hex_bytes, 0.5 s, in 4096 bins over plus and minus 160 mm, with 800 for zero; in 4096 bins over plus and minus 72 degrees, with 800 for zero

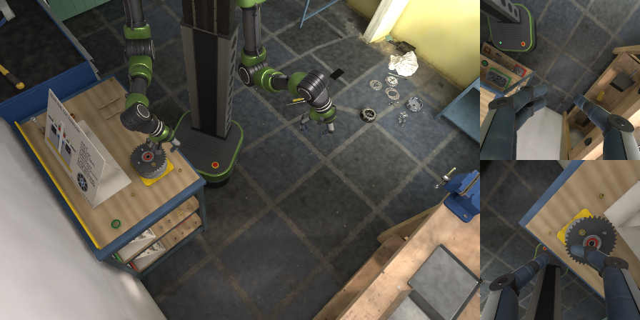R -214 1107 588, -2 100 0, -100 -2 -3, 45, tips 0 -25 145, 12 25 147, -12 49 146. L 345 978 618, 0 100 0, 93 0 -37, 40, tips 0 29 145, 12 -28 147, -12 -28 146. Base. Camera 2176, 6 89 45, 100 -7 0

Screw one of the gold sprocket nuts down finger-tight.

7F16B8DB48217FC7DFB9A8008008008008008008007237FF7FF800800800800800AE3800800800800800800800800800800800800
